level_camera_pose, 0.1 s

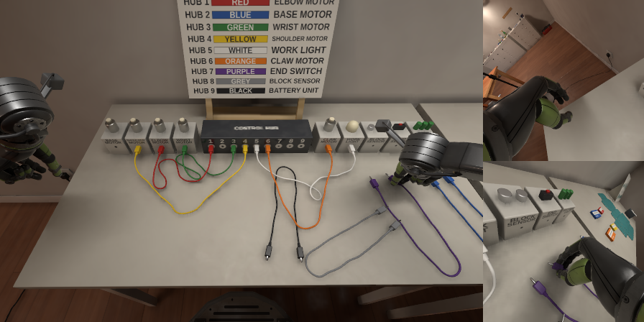R 433 527 346, -1 100 3, 90 0 44, 5, tips 14 36 124, 24 57 126, 6 56 125, -10 41 60, -21 40 54. L -427 406 287, 1 100 3, 100 0 -1, 23, tips 15 -28 124, 23 -65 125, 6 -66 125, -10 -40 66, -22 -40 59. Base. Head 0 52. Camera 551, 0 79 62, 100 0 0
R608632336499600503590500544005t500500500i500500500m500500500r500500500l500500500 L393602322501600503600500499023t500500500i500500500m500500500r500500500l500500500 B500500500 E500500

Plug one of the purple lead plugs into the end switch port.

R609624336498600505592500539000t504530487i496485493m499487494r500501498l500500498 L393601322501600503600500499023t500501500
